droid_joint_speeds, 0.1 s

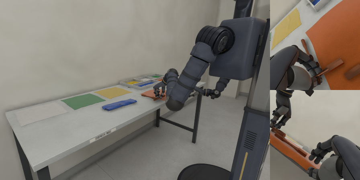R joints 44 55 -118 103 -93 -65 145, 412 -155 813, 68 46 -57, 48 32 82, 13, tips 15 33 124, 24 61 125, 6 61 125, -10 41 66, -21 39 59. L joints 16 17 -42 111 -6 -90 52, 482 92 828, 0 0 -100, -99 -16 0, 4, tips 15 -36 125, 23 -54 125, 6 -55 125, -10 -43 56, -22 -41 51. Torso joints 730. Base. Camera -277 908 1211, 76 -58 -29, -61 -80 0

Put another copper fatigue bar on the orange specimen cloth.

[-0.05, -0.07, 0.01, -0.15, -0.03, -0.04, 0.07, 0.87, 0.000, 0.000, 0.000, 0.000, 0.000, 0.000, 0.000, 0.000, 0.000, 0.000, 0.000, 0.000, 0.000, 0.000, 0.000, 0.10, -0.27, -0.12, -0.20, -0.17, -0.08, 0.07, 1.00, 0.000, 0.000, 0.000, 0.000, 0.000, 0.000, 0.000, 0.000, 0.000, 0.000, 0.000, 0.000, 0.000, 0.000, 0.000, 0.000, 0.000, 0.000, 0.00]
